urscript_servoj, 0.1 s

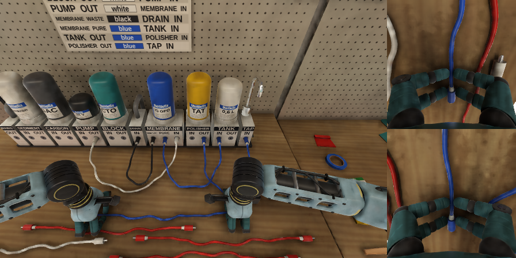R joints 53 45 -81 123 59 -90 75, 338 -121 -8, 0 -1 -100, 100 2 0, 5, tips 19 -10 109, 19 11 109, -19 14 109, -19 -14 109. L joints 43 78 -71 129 65 -76 54, 330 284 -8, 0 1 -100, -100 -2 0, 4, tips 19 10 109, 19 -11 109, -19 -14 109, -19 14 109. Torso joints 707. Base. Head 0 45. Camera 132 0 569, 71 0 -71, 0 -100 0
servoj([0.9223, 0.7849, -1.4063, 2.1549, 1.0285, -1.5702, 1.3121]) # right
rq_move(244) # right
set_thumb([0.019, -0.010, 0.109]) # right
set_index([0.019, 0.011, 0.109]) # right
set_middle([-0.019, 0.014, 0.109]) # right
set_ring([-0.019, -0.014, 0.109]) # right
servoj([0.7486, 1.3629, -1.2307, 2.2573, 1.1413, -1.3222, 0.9462]) # left
rq_move(246) # left
set_thumb([0.019, 0.010, 0.109]) # left
set_index([0.019, -0.011, 0.109]) # left
set_middle([-0.019, -0.014, 0.109]) # left
set_ring([-0.019, 0.014, 0.109]) # left
set_torso([0.707])
set_base([0.000, 0.000, 0.0000])
set_head([-0.0008, 0.7847])

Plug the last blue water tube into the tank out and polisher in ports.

servoj([0.9201, 0.7840, -1.4082, 2.1499, 1.0273, -1.5664, 1.3105]) # right
rq_move(255) # right
set_thumb([0.019, -0.005, 0.109]) # right
set_index([0.019, 0.007, 0.109]) # right
set_middle([-0.019, 0.015, 0.110]) # right
set_ring([-0.019, -0.015, 0.109]) # right
servoj([0.7462, 1.3608, -1.2329, 2.2512, 1.1406, -1.3176, 0.9429]) # left
rq_move(255) # left
set_thumb([0.019, 0.005, 0.109]) # left
set_index([0.019, -0.006, 0.109]) # left
set_middle([-0.019, -0.015, 0.109]) # left
set_ring([-0.019, 0.015, 0.109]) # left
set_base([0.000, 0.000, -0.0001])
set_head([0.0001, 0.7825])
